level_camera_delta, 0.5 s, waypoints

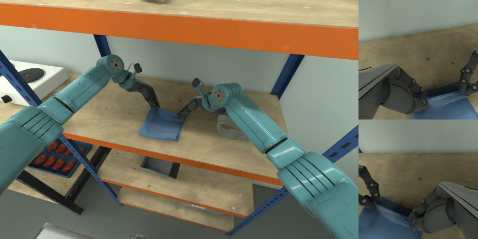R 8 458 456, -75 65 -12, 21 41 89, 0, tips 13 40 125, 21 48 125, 4 50 126. L -96 448 491, 48 74 -47, -22 -42 -88, 0, tips 16 -39 125, 22 -51 126, 8 -50 125. Camera 1444, 0 73 69, 100 0 0

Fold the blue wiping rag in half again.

R502510505498500500500t506532484i498480490m501488493 L501511506499499501500t503467484i496522489m497510494
